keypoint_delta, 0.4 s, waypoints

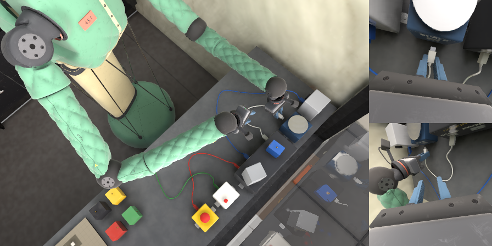R 177 1159 399, 56 74 37, -43 64 -64, 33. L 331 1291 452, 23 94 -25, -72 0 -69, 16. Base. Camera 1336, -9 95 31, 100 9 0

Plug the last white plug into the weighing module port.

R500500500 L509500497511500512488500490 B500500500
